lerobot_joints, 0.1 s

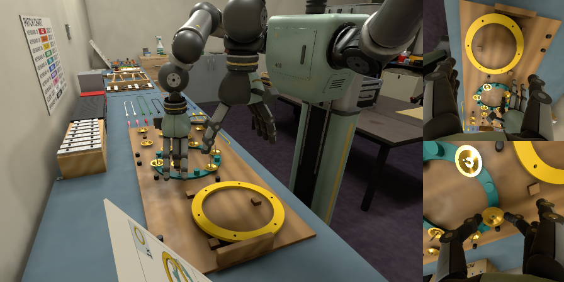R joints 106 -12 -117 58 -69 28 98, 588 97 885, 1 3 -100, 42 91 3, 38, tips 0 -29 145, 23 81 144, 0 26 147, -23 80 144. L joints 136 43 -128 107 -77 29 -34, 510 281 1013, 0 0 -100, 100 0 0, 126, tips 0 76 145, 23 -74 147, 0 -74 147, -23 -74 147. Torso joints 660. Base. Camera 769 685 1239, -39 -81 -43, -90 44 0
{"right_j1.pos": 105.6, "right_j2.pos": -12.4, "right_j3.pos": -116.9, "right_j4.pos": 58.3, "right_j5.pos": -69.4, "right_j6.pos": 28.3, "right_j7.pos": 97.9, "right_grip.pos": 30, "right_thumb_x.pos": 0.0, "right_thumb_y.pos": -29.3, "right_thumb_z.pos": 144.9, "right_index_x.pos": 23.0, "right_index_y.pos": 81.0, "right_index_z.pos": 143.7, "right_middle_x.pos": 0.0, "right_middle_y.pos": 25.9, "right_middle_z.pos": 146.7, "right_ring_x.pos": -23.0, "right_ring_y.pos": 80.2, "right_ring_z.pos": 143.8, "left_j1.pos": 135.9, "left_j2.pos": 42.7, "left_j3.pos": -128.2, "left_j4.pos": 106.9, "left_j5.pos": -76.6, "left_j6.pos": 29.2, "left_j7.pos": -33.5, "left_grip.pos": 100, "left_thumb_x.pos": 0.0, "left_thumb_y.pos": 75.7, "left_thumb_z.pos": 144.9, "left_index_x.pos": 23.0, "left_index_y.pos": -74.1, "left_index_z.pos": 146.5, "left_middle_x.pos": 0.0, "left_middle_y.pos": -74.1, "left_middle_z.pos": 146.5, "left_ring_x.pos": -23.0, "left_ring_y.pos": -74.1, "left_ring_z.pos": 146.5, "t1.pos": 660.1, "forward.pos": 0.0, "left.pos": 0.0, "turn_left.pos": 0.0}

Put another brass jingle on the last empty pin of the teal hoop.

{"right_j1.pos": 105.5, "right_j2.pos": -12.6, "right_j3.pos": -116.9, "right_j4.pos": 58.3, "right_j5.pos": -69.3, "right_j6.pos": 28.3, "right_j7.pos": 98.0, "right_grip.pos": 18, "right_thumb_x.pos": 0.0, "right_thumb_y.pos": -22.4, "right_thumb_z.pos": 143.1, "right_index_x.pos": 23.0, "right_index_y.pos": 81.1, "right_index_z.pos": 143.7, "right_middle_x.pos": 0.0, "right_middle_y.pos": 15.9, "right_middle_z.pos": 144.3, "right_ring_x.pos": -23.0, "right_ring_y.pos": 81.1, "right_ring_z.pos": 143.6, "left_j1.pos": 135.9, "left_j2.pos": 42.7, "left_j3.pos": -128.2, "left_j4.pos": 106.9, "left_j5.pos": -76.6, "left_j6.pos": 29.2, "left_j7.pos": -33.5, "left_grip.pos": 100, "left_thumb_x.pos": 0.0, "left_thumb_y.pos": 75.8, "left_thumb_z.pos": 144.9, "left_index_x.pos": 23.0, "left_index_y.pos": -74.1, "left_index_z.pos": 146.5, "left_middle_x.pos": 0.0, "left_middle_y.pos": -74.1, "left_middle_z.pos": 146.5, "left_ring_x.pos": -23.0, "left_ring_y.pos": -74.1, "left_ring_z.pos": 146.5, "t1.pos": 660.1, "forward.pos": 0.0, "left.pos": 0.0, "turn_left.pos": 0.0}
